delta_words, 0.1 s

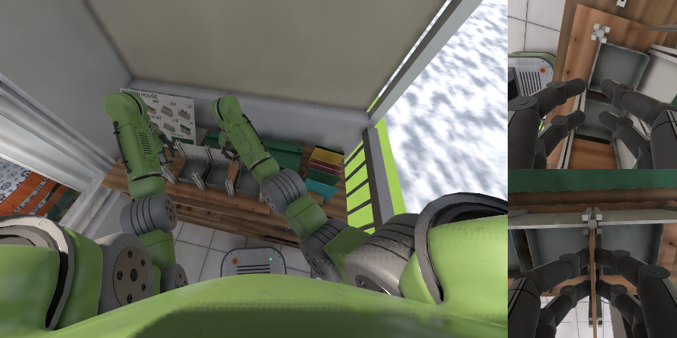R -88 622 433, -1 100 0, 98 1 -22, 0, tips 18 -6 146, 18 7 146, -18 7 146, -18 -6 146. L -349 570 380, 0 100 0, -3 0 100, 13, tips 19 14 147, 18 -14 147, -18 -15 147, -18 15 146. Base. Camera 833, 0 86 50, 100 0 0

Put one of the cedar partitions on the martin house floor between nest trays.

R right 2 down 28 near 1 tipaway 0t500522487i500468478m500468479r500532478 L right 0 tipaway 0 open 1i500499500m500500500r500500499 B500500500
